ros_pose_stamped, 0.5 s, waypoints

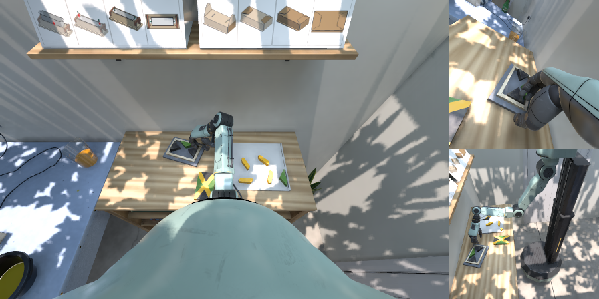R 654 125 99, 0 0 -100, 40 92 0, 45, tips 19 25 148, 31 89 150, 8 88 150, -13 49 80. Base. Head 0 56. Camera 102 1 890, 56 0 -83, 0 -100 0
pose: {position: {x: 0.6545, y: 0.1254, z: 0.0994}, orientation: {x: -0.203, y: -0.979, z: -0.001, w: 0.001}}
gripper: {position: 0.0447}
thumb: {thumb_x: 0.0194, thumb_y: 0.0247, thumb_z: 0.1484}
index: {index_x: 0.0310, index_y: 0.0887, index_z: 0.1497}
middle: {middle_x: 0.0084, middle_y: 0.0884, middle_z: 0.1496}
ring: {ring_x: -0.0132, ring_y: 0.0487, ring_z: 0.0799}
base: {forward: 0.0000, left: 0.0000, turn_left: 0.000}
head: {pan: -0.002, tilt: 0.977}

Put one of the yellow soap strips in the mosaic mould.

pose: {position: {x: 0.6171, y: 0.0689, z: 0.0992}, orientation: {x: -0.348, y: -0.937, z: 0.001, w: -0.001}}
gripper: {position: 0.0408}
thumb: {thumb_x: 0.0194, thumb_y: 0.0257, thumb_z: 0.1482}
index: {index_x: 0.0308, index_y: 0.0882, index_z: 0.1498}
middle: {middle_x: 0.0084, middle_y: 0.0879, middle_z: 0.1494}
ring: {ring_x: -0.0132, ring_y: 0.0489, ring_z: 0.0795}
base: {forward: 0.0001, left: 0.0000, turn_left: 0.000}
head: {pan: 0.001, tilt: 0.978}
